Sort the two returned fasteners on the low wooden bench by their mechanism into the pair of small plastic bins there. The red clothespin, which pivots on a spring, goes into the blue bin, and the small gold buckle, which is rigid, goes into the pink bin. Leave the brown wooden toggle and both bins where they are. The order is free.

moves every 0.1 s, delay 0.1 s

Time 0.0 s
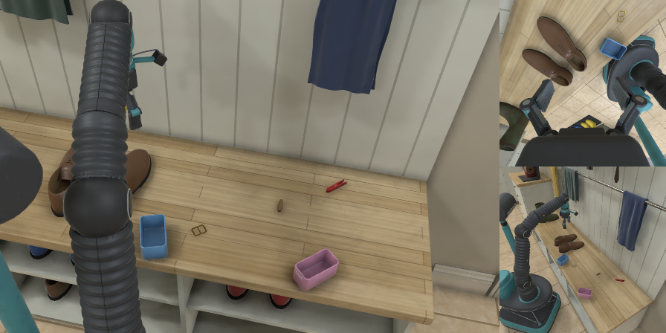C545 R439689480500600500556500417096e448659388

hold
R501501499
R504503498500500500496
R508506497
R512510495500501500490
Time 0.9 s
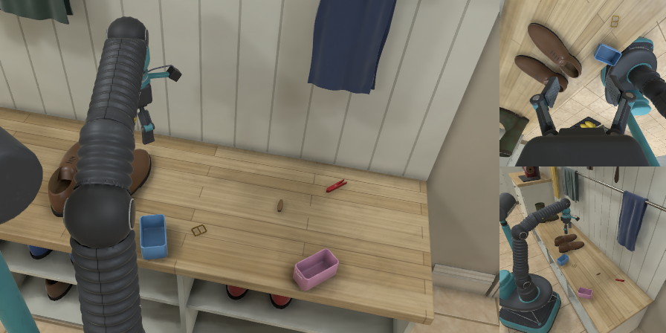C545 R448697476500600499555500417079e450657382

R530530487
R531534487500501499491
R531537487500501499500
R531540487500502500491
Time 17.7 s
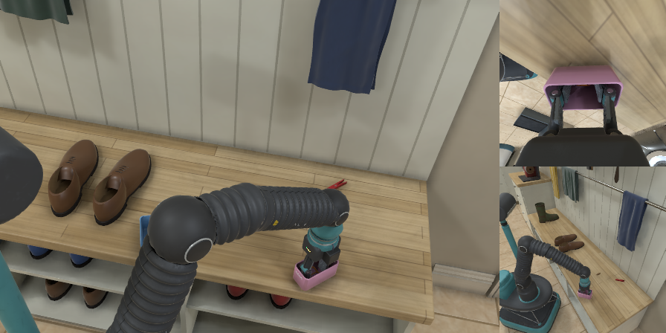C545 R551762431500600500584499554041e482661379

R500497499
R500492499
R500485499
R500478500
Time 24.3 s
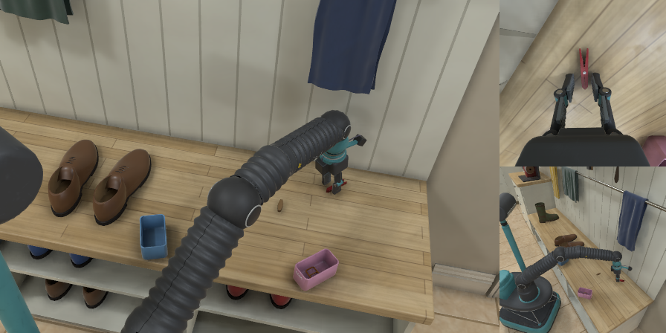C545 R569763503515598509558499419030e502693421

hold
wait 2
R501500499500500500490
R501500498500500500476
R501500499
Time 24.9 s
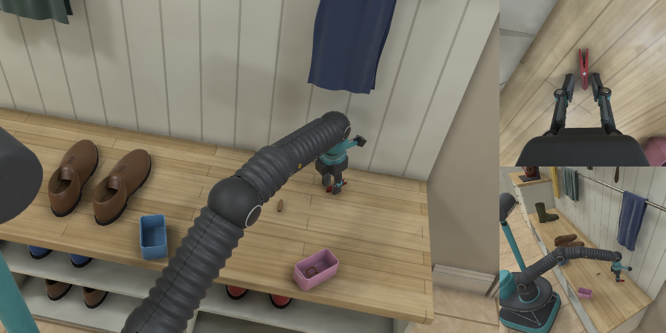C545 R569763503515598509558499419030e502693421

hold
hold
hold
hold
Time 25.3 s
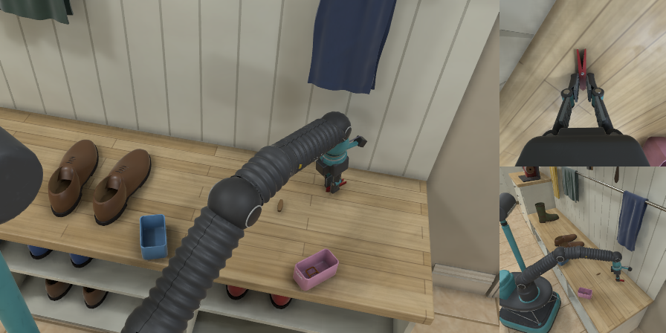C545 R569763502515598509558499419012e502693421

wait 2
R500498499
R500496499
R499492498
R498490498
R497486498
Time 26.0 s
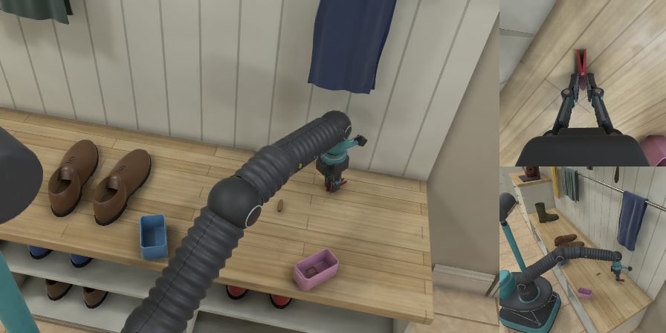C545 R569761502515598509558499419012e501693421

R495485497
R493482494500498500500
R490480492500496500500
R485479490500495500500
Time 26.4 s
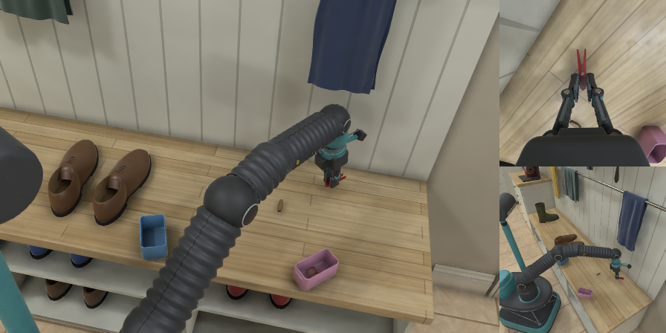C545 R567755500515598510559499419012e499689419

R480481489500493500500
R476483487500492500500
R473484485500491501500
R469487483499491501500
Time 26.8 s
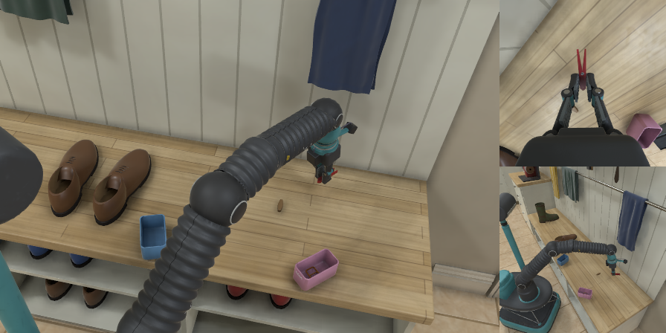C545 R557746495514598512568499426012e491678410

R466490482499490501500
R463491480500489500500
R462492479500489500500
R460493480500489500500
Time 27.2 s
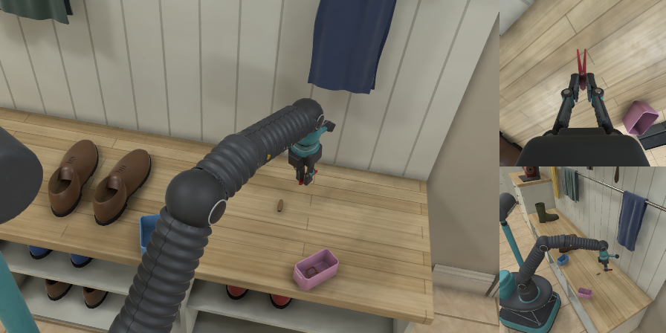C545 R544742489512598513577499436012e483670403

R459495481499489501500
R458495479499488501500
R458497478499488501500
R457497477500488501500
